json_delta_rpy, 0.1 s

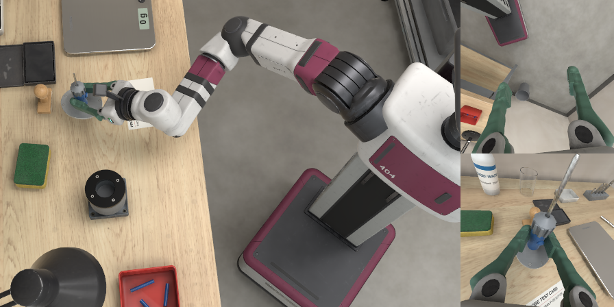R 322 -660 104, 24 -85 -47, -96 -28 0, 23. L 271 287 262, 0 0 -100, 0 100 0, 100. Camera 675 -156 1354, -34 -13 -93, -60 79 11

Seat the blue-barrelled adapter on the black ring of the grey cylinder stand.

{"right": {"position": {"x": 8.1, "y": 11.7, "z": 9.7}, "grip": 0.00}}
